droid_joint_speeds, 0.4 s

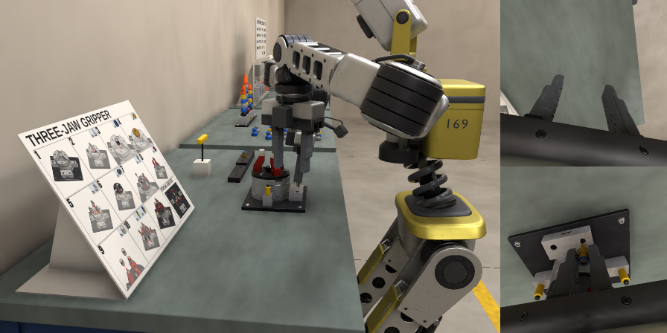R joints 96 11 -94 126 -94 88 -65, 273 9 930, 14 0 -99, 1 100 0, 14. L joints 123 76 -99 136 -68 99 -59, 280 264 1029, 0 0 -100, -86 51 0, 50. Torso joints 381. Base. Camera 242 1135 1257, 13 -96 -26, -99 -13 0

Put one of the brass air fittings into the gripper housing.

[-0.04, 0.00, -0.05, -0.01, -0.06, -0.03, 0.00, 1.00, 0.00, 0.00, 0.00, 0.00, 0.00, 0.00, 0.00, 0.54, 0.000, 0.000, 0.000, 0.000]
